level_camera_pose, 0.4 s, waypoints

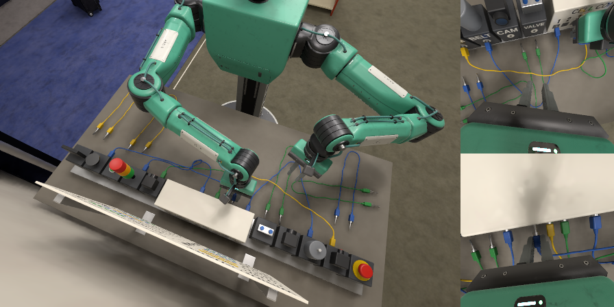R 28 758 162, -10 97 -24, -93 0 37, 14. L 224 651 214, -19 96 -20, -72 0 69, 21. Base. Camera 819, 2 91 40, 100 -2 0
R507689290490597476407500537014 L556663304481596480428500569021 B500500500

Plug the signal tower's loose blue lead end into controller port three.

R505690285490596474407500536001 L556663303481596480428500569021
